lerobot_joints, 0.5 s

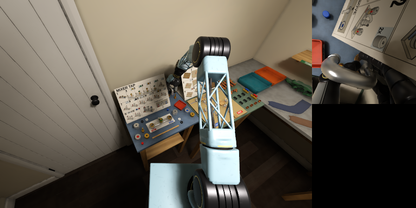R joints 1 55 4 80 19 43 -63, 860 99 83, 4 27 -96, 62 75 24, 25, tips 0 -21 175, 30 -5 173, 0 28 179, -30 -2 175. Torso joints 580. Base. Camera 17 204 906, 64 1 -77, 1 -100 0
{"j1.pos": 0.7, "j2.pos": 55.3, "j3.pos": 3.8, "j4.pos": 80.3, "j5.pos": 18.8, "j6.pos": 43.0, "j7.pos": -63.3, "grip.pos": 16, "thumb_x.pos": 0.0, "thumb_y.pos": -20.8, "thumb_z.pos": 174.6, "index_x.pos": 30.3, "index_y.pos": -5.0, "index_z.pos": 173.2, "middle_x.pos": 0.0, "middle_y.pos": 27.6, "middle_z.pos": 178.6, "ring_x.pos": -30.3, "ring_y.pos": -1.7, "ring_z.pos": 175.1, "t1.pos": 579.8, "forward.pos": 0.0, "left.pos": 0.0, "turn_left.pos": 0.0}

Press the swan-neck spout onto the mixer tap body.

{"j1.pos": 4.0, "j2.pos": 49.2, "j3.pos": 3.4, "j4.pos": 86.9, "j5.pos": 21.1, "j6.pos": 44.6, "j7.pos": -65.3, "grip.pos": 7, "thumb_x.pos": 0.0, "thumb_y.pos": -5.7, "thumb_z.pos": 168.4, "index_x.pos": 30.3, "index_y.pos": -6.0, "index_z.pos": 173.2, "middle_x.pos": 0.0, "middle_y.pos": 5.6, "middle_z.pos": 171.6, "ring_x.pos": -30.3, "ring_y.pos": -0.8, "ring_z.pos": 176.1, "t1.pos": 580.0, "forward.pos": 0.0, "left.pos": 0.0, "turn_left.pos": 0.0}
